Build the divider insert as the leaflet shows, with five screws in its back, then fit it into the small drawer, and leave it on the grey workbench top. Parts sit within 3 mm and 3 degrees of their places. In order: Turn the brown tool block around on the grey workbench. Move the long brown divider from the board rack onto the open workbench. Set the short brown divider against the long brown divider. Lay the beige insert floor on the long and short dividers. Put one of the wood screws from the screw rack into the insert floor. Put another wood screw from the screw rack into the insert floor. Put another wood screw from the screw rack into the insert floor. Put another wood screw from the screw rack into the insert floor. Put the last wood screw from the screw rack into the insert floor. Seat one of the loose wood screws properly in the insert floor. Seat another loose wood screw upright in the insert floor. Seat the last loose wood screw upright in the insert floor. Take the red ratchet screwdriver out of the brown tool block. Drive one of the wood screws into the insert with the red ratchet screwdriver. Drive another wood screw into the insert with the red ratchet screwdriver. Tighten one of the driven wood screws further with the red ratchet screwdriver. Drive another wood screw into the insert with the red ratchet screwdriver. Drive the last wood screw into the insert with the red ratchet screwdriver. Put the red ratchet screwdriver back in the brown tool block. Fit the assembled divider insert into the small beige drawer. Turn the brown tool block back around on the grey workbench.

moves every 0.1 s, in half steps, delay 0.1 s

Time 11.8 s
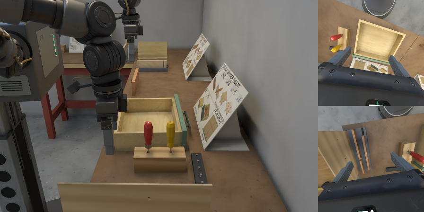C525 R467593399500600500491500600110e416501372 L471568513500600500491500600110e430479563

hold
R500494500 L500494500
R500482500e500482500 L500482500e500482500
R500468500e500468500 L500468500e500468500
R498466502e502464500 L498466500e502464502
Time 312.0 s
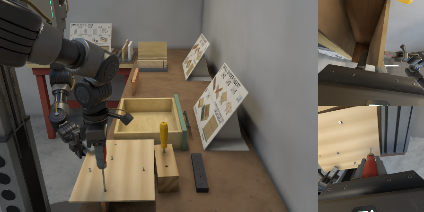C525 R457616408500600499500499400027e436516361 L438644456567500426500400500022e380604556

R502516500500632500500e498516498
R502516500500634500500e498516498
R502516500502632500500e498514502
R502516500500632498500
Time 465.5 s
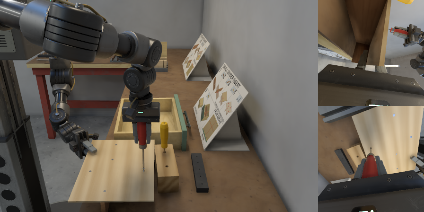C525 R485615432501600501401501515027e457522384 L439644456567500426500400500022e381604556

R500508498500632500500e500500500
R500510498500632500500e498508498
R500510498500630502500e500506502
R499510496500632502500e500506502
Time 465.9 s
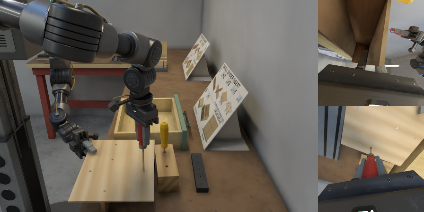C525 R485615432501600500449501586027e457522384 L439644456567500426500400500022e381604556

R500510498500606502500e500506502
R498510498500558500500
hold
hold
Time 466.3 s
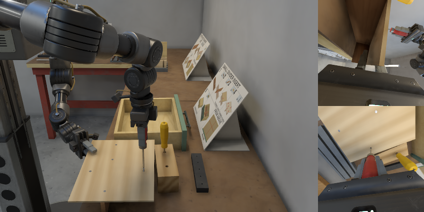C525 R485615432501600500516500599027e457523384 L439644456567500426500400500022e381604556

hold
R500510500500452502500
R500510500498402502500
R498510500498370502500e507486507
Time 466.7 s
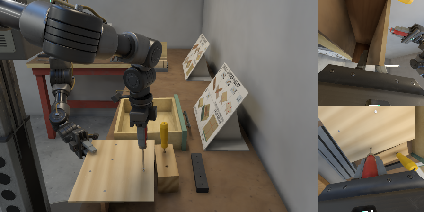C525 R485615432501600500508500600027e457522384 L439644456567500426500400500022e381604556

R498510500498368500500e507482507
R498510500500368500500e505482503
R498510498500368502500e505486505
R498508498500368502500e505488505
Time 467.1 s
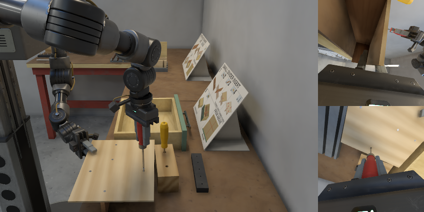C525 R485615432501600500428501569027e458519385 L439644456567500426500400500022e381604556

R498508500500366500500e505484505
R496510501498366500500e507482509
R496510501498368500500e508482511 Le500500500
R498510500500366500500e508484511
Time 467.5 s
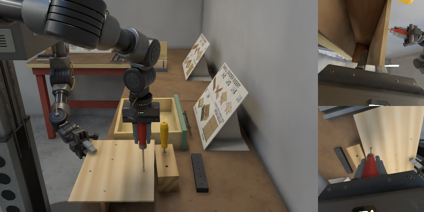C525 R485615432501600500403501476027e459514387 L439644455567500426500400500022e381605557

R498510498500368502500
R498510498500366502500
R498510498500368502500
R500510498500368502500e503500504 Le502500500
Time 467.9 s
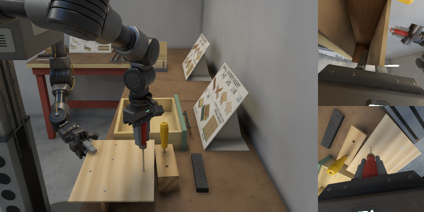C525 R485615432500600500448500415027e460511388 L439644456567500426500400500022e381604556

R500508498500366502500
R500510498500368502500e500508498 Le504500499
R500510498502366502500e502506500
R500510498502366502500e500510498
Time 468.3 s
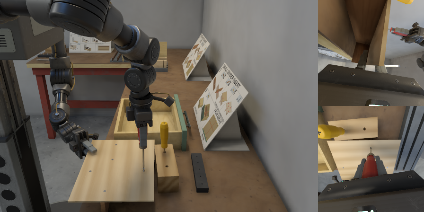C525 R485615432500600499534500406027e461510389 L439644456567500426500400500022e381604556

R500510498502368502500e502506500
R500508498500368500500e498510498
R500508498500368500500e500508498
R500510498500368502500
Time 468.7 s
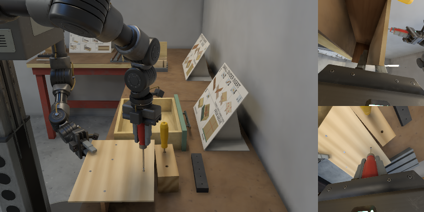C525 R485615432500600499595500468027e461510389 L439644456567500426500400500022e381604556

R500510498500368502500
R500510500500368502500
R500512500500384502500
R500512500500466502500
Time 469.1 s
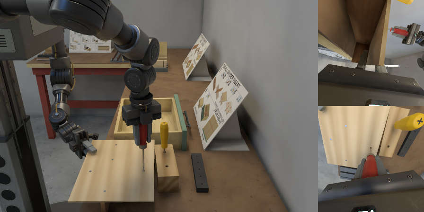C525 R485615432501600499584500554027e461508390 L439644456567500426500400500022e381604556

R498512498500560502500
R498512498500616500500e497522492
R496512499500630500500
R496514499500630500500
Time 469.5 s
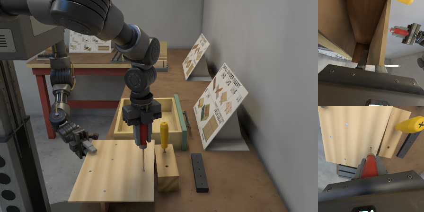C525 R485615432500600499592500539027e461509390 L439644456567500426500400500022e381604556

R498514500502630500500
R498514500502632502500
R498514500502632502500
R498514500502632500500e493528491
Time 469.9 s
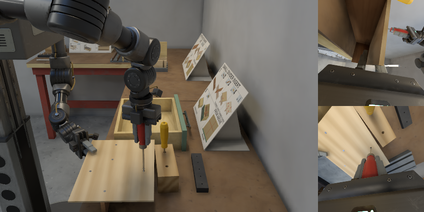C525 R485615432500600499588500453027e460513387 L439644456567500426500400500022e381604556

R498514500502632500500e493524491
R498514500502632500500e493528493 L502500500
R500514502502634502500e495518495
R500514500502632502500e495520497
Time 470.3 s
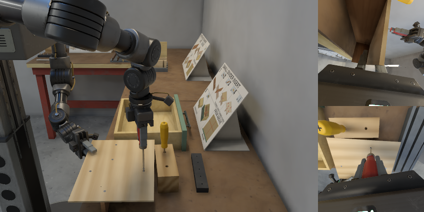C525 R485615432500600500519500402027e458517386 L439644456567500426500400500022e381604556

R500512502502632500500e495522497
R500512502500630500500e493526495
R500512500502630500500e493526495
R500512500502632500500e494528497
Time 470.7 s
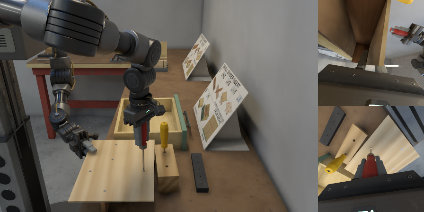C525 R485615432500600500435500424027e458520385 L439644456567500426500400500022e381604556

R500512500502634500500e494526497
R502512500502632502500e498512500
R502512498502632502500e500506502
R502512498502632502500e500508502
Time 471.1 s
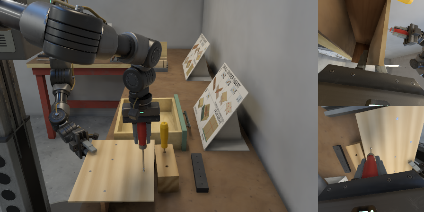C525 R485615432501600500400501503027e457523384 L439644456567500426500400500022e381604556

R502514500500632500500e503506506
R502514498500632500500e500506502
R499514496500632500500e498514500
R499514496502632500500e494524497
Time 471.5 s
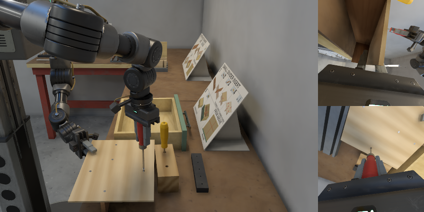C525 R485615432501600499440501580027e457522385 L439644456567500426500400500022e381604556

R499514496502616500500e494522497
R499514496500532502500
R500512498500442502500
R500512500500384500500
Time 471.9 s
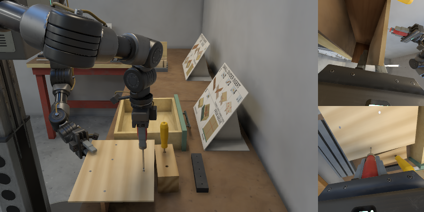C525 R485615432501600499502501600027e456525384 L439644456567500426500400500022e381604556

R500512500500370500500e505488503
R498512500500368500500e507482505
R498512500500368500500
R498512500500368500500
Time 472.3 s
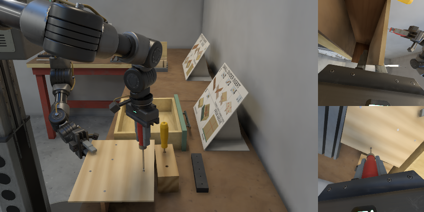C525 R485615432501600500428501570027e457521385 L439644455567500426500400500022e381604556

R498512500500368500500
R498512500500368500500
R498512500500366500500
R498512498500368500500
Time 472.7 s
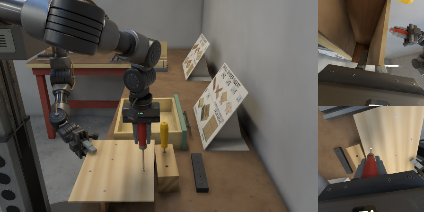C525 R485615432501600501401501487027e458518385 L439644456567500426500400500022e381604556

R498510498500366500500
R498510498500366500500
R498510498500368502500e508480511
R498510498500368502500e510476515
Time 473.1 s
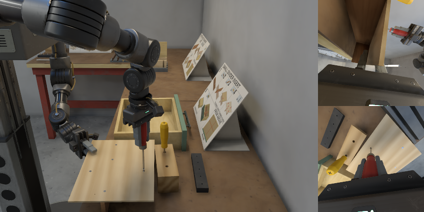C525 R485615432501600501448501414027e459515386 L439644456567500426500400500022e381604556

R498510498500368502500
R498510498500368500500
R498510498500366502500e507496509
R498510498500368502500e503502506
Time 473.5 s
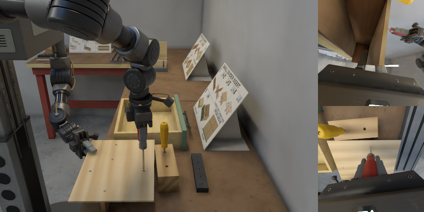C525 R485615432500600500534500406027e460511388 L439644456567500426500400500022e381604556

R498510498500366502500e505504503
R500510498500368502500e502510502
R500510500500368502500
R500512500500370502500e503506504
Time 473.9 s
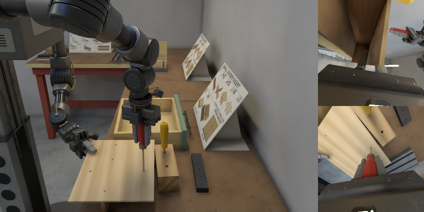C525 R485615432501600499598499479027e461510389 L439644455567500426500400500022e381604556

R500512500500368502500e503506504
R500512500500368502500e503502506
R500512500500376502500
R498512500500416502500
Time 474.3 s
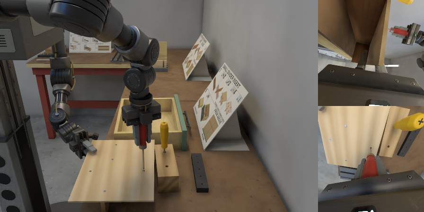C525 R485615432501600499584500554027e461509389 L439644456567500426500400500022e381604556

hold
hold
hold
R498514498500548502500
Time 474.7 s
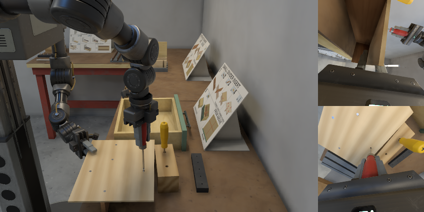C525 R485615432501600499560500580027e461508390 L439644456567500426500400500022e381604556

R498514498502598502500
R496514499502626502500
R496514499502628502500
R496514499502632502500
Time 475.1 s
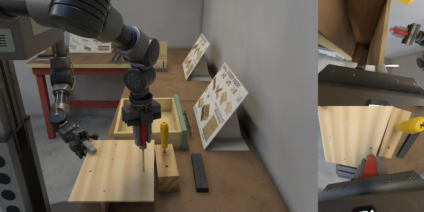C525 R485615432501600499592500540027e461511389 L439644456567500426500400500022e381604556

R496514499502630502500e495526493
R494514501502632502500
R494514501502632502500
R496514501502634502500
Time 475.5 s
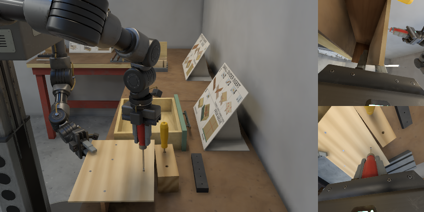C525 R485616432500600499589499454027e459515387 L439644456567500426500400500022e381604556

R498514500502632502500
R498514500502632502500
R498514500502630502500e496524499
R498514500502632502500
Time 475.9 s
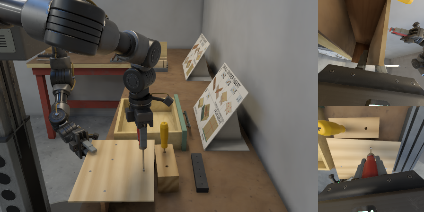C525 R484616432500600500519500402027e458520385 L439644456567500426500400500022e381604556

R498516500502632502500
R500516500502632502500
R500516500500630502500e498520502
R502516500500632502500e500506502
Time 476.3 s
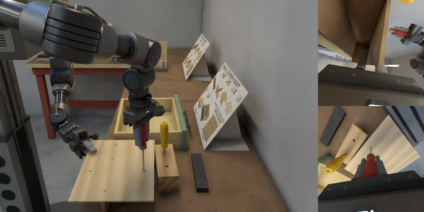C525 R484616432501600500435501424027e456523384 L439644456567500426500400500022e381604556

R502516500500630502500e500508502
R502516500502632502500e498514500
R502516498502632500500e500506502
R500514498502630500500e500504502
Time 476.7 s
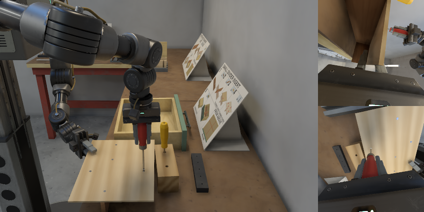C525 R485616432501600500400501504027e457524384 L439644456567500426500400500022e381604556

R500514498500630500500e500504502
R500514498500634502500e500506502
R501514496502634502500e498512500
R501516496502632502500e496520499
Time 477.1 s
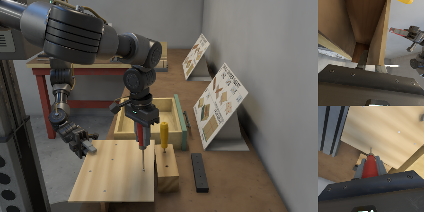C525 R485616432501600499440501580027e457523385 L439644456567500426500400500022e381604556

R499516496500616500500
R500514498500534500500
R500512498500440500500
R498512500500384502500e502486500
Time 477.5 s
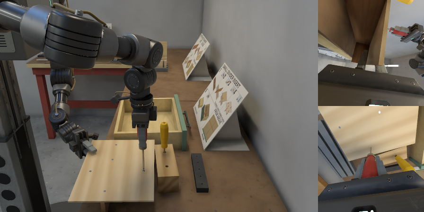C525 R485616432501600499502501600027e456525384 L439644456567500426500400500022e381604556

R498512500500370500500e505486503
R498512500500368500500e505486503
R498512498500368500500e505486503
R498512498500368502500
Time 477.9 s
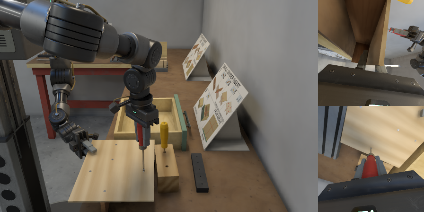C525 R485616432501600500421501561027e457521385 L439644456567500426500400500022e381604556

R498512498498366500500
R498512498498368500500
R496512499500368500500
R498512498500368502500
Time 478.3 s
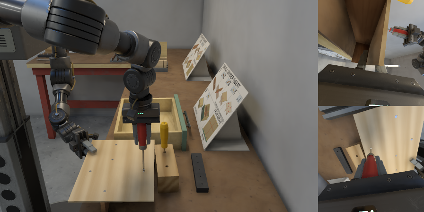C525 R485616432501600501401501487027e458518385 L439644456567500426500400500022e381604556

R498514498500366502500
R498514498498368500500
R498514498500366500500
R497514496500368502500e508486511
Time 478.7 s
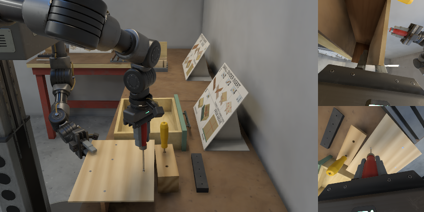C525 R485616432500600500448500414027e459515386 L439644456567500426500400500022e381604556

R499514496500368502500e510482515
R499514496500366502500e508480515
R499512496500368502500e503500506
R499512496500368502500
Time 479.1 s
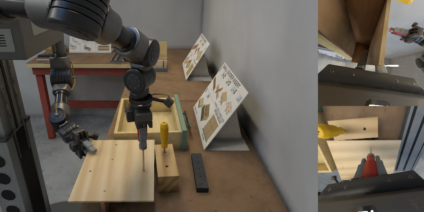C525 R485616432500600500544500410027e461510389 L439644456567500426500400500022e381604556

R499512496500368502500e498508500
R500512498500366500500e500506502
R500514498500366500500e503508504
R500514500500368500500e505500507
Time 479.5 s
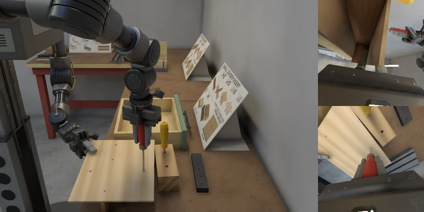C525 R485616431500600500595500468027e461510389 L439644456567500426500400500022e381604556

R502516500498366502500e510498513
R502518500498366502500e510494515
R502518498500382502500e508490515
R500518498500468502500e505502503
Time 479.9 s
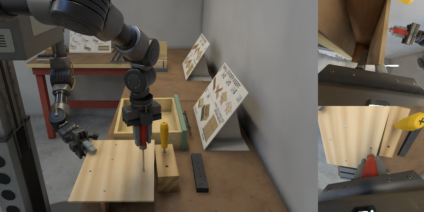C525 R485616432500600499584500554027e462508391 L439644456567500426500400500022e381604556

R498516498500558500500
R498516498500614500500
R497516496502630500500
R498516498502632500500
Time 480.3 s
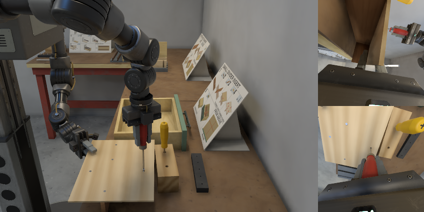C525 R485616432500600498592500540027e461509390 L439644456567500426500400500022e381604556

R498516498502632500500
R498516498502632500500e492528489
R498516498502632502500
R498516500502632500500
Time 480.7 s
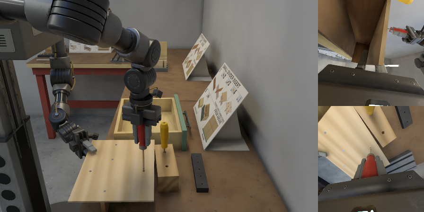C525 R485616432500600499588500453027e460514387 L439644456567500426500400500022e381604556

R498516500502630500500
R498516500502630500500
R500516500502634502500e493528495
R500516500502632502500e496526499
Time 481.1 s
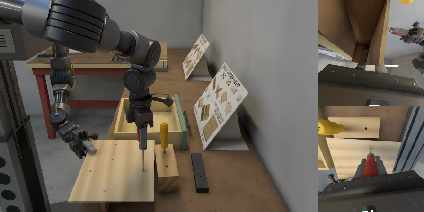C525 R485616432500600500519500402027e458518385 L439644456567500426500400500022e381604556

R500516502500632502500e494528497
R500516502500634500500e494530497
R500516500502634500500e491528493
R500516500502632500500e491526493
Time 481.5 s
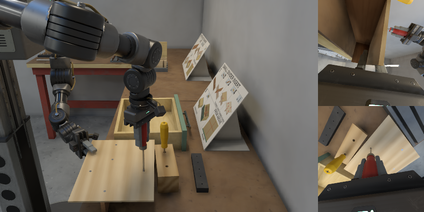C525 R485616432500600500435500424027e457522385 L439644456567500426500400500022e381604556

R500516500502630500500e498512500
R502518500502634502500e500506502
R502518500502634502500
R502518498502632502500e501512504
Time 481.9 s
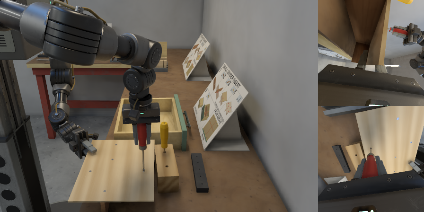C525 R485616432501600500400501503027e457523384 L439644456567500426500400500022e381604556

R502518498502630500500e500508502
R500518498502632500500e498512500
R500518498500634500500e501512504
R502518498502632500500e498510500
